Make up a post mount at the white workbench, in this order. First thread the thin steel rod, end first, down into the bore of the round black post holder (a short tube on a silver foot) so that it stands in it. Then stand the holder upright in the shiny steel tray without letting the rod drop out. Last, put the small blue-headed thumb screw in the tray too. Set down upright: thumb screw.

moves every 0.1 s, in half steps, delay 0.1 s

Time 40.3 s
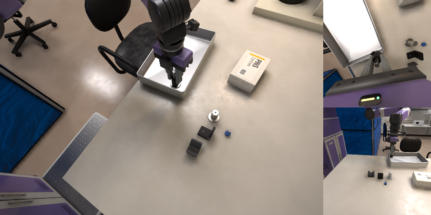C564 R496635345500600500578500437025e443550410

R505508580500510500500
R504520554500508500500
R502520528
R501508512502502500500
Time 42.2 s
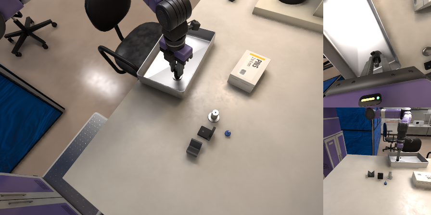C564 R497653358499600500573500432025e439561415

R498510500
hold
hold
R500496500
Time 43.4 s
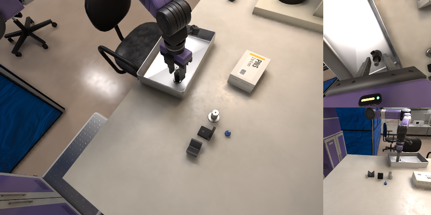C564 R497651358500600500573500432045e438558416

R507408487504526496500
R526434464504532496500
R546468437504534496500
R557490420504534498500
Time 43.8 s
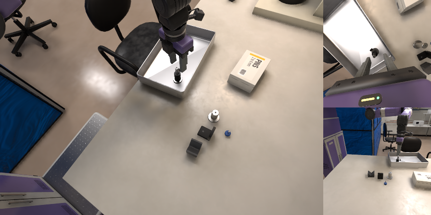C564 R501636353503600502558500419045e443550410

R560500416502532496500
R560504414502532494500
R560504414502532494500
R562504414502530494500
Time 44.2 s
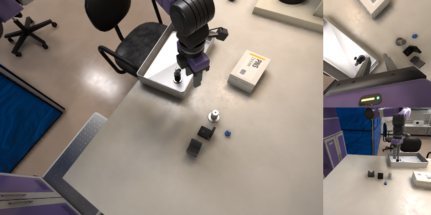C564 R515636334506600503536500407045e456553393

R562506416502530494500
R562506416501532492500
R560506416499532492500
R558514416499532492500
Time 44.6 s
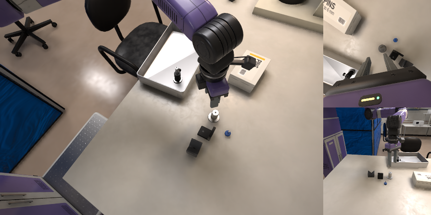C564 R527638318510599502516500401045e462556378

R557528422499534492500
R550546435499534492500
R537560449499532492500
R524554468500524494500
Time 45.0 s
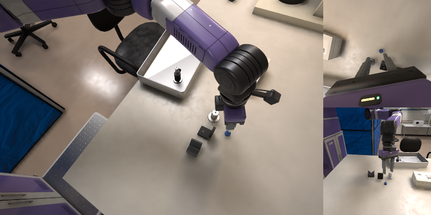C564 R540646299514599498488500401045e467565355

R513540483500514494500
R506520494500506496500
R500506500500502498500
hold
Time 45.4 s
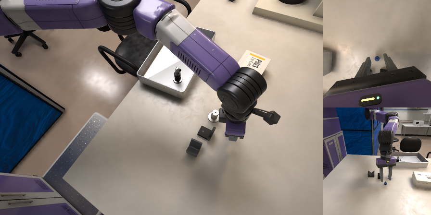C564 R543654296516599496478500402045e467569351

hold
hold
hold
R498496502
R498496504
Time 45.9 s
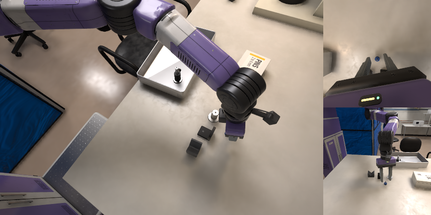C564 R543654296517599496478500402045e467569352

R498496504
hold
hold
R496522502
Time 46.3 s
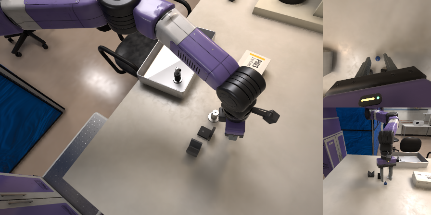C564 R543654296517598496478500402045e467569352

R496546504
R496546502
R496532500
R498516500
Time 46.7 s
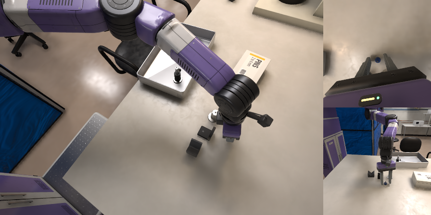C564 R542662297517599496478500402045e466574351

hold
hold
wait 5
R498496498500500500460
R498496498500500500460
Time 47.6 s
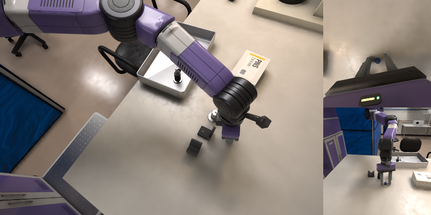C564 R542664297517599496478500402045e466575351

R498496500500500500460
R498496500500500500461
hold
R500498500
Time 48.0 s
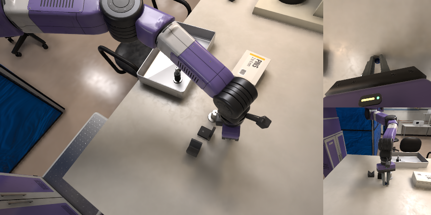C564 R542664297517599496478500402019e466575351

R500482502
R498454500
R495428508
R490412523
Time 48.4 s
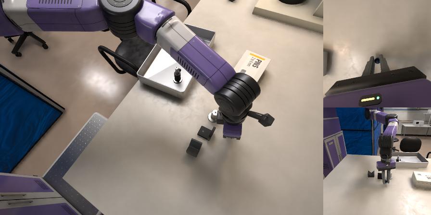C564 R542658297517598496478500402019e466572352

R481418543
R471442570
R464468589
R460486597
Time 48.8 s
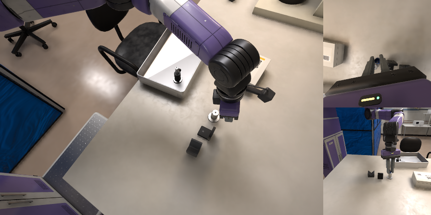C564 R537643311517598496478500402019e464561372

R458496597
R458500597
R458500597
R461498599
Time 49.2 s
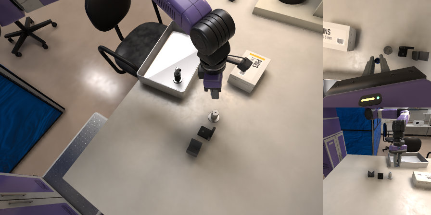C564 R529643330517598496478500402019e458559388

R460496597
R460496597
R460498597
R460498597
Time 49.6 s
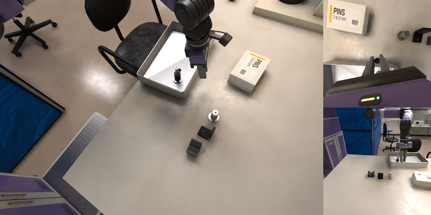C564 R520643354517598496478500402019e444557410

R460500595
R462502593
R467510576
R477520552
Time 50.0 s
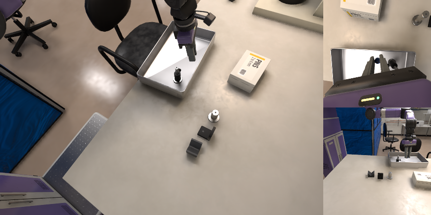C564 R512644374517598496478500402019e431556422

R488520527
R497508510
R498500502
hold
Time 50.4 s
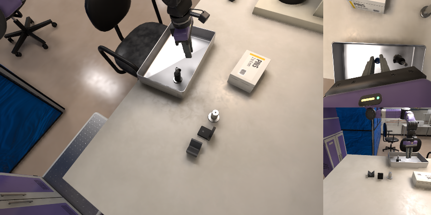C564 R511647378517599496478500402019e429558424

hold
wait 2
R502498498
hold
hold
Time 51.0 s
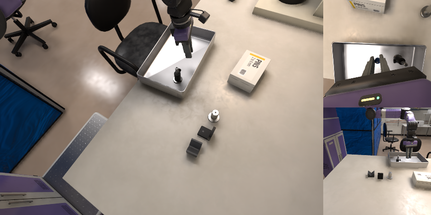C564 R511647377517599496478500402019e429558424

hold
R498520498
R498546498
R500560498
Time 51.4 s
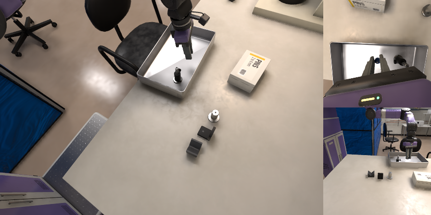C564 R511651377516599496478500402019e430559423

R500558498
R498544500
R500526500
R498512500
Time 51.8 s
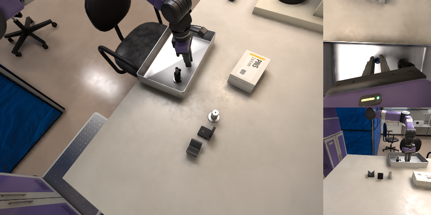C564 R511663377517599496478500402019e431567422

hold
hold
R500498500500500500526
hold
hold
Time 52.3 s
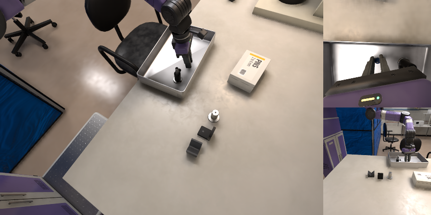C564 R511663377517599496478500402026e431567422

hold
hold
hold
R498482500
R498458500
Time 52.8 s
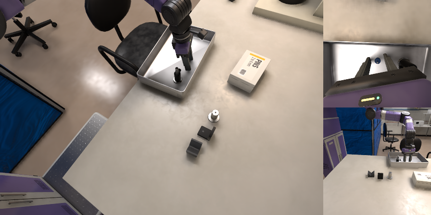C564 R511663377517599496478500402045e431568422

R500432500500500500540e494470506
R498414498500500500540
R498406498500500500540
R500404498500500500540
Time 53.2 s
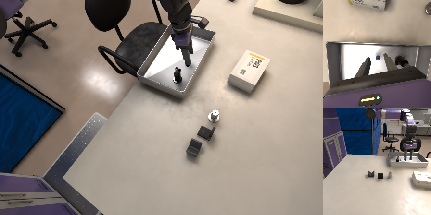C564 R511650377517598496478500402057e429561424

R500416500498500500532
R498436500
R498460498
R500482498
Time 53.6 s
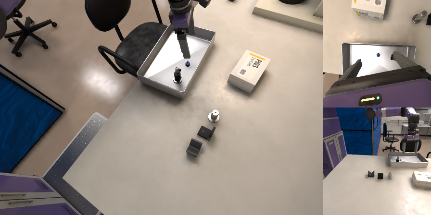C564 R511631377517598496478500402110e427550424

hold
hold
hold
hold
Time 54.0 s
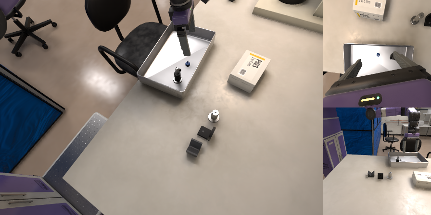C564 R511631377517598496478499402110e427550424

hold
hold
hold
hold
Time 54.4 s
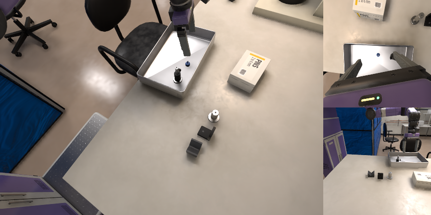C564 R511631377517598496478499402110e427550424

hold
hold
hold
hold
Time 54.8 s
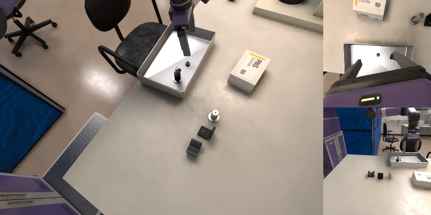C564 R511631377517598496478499402110e427550424

done
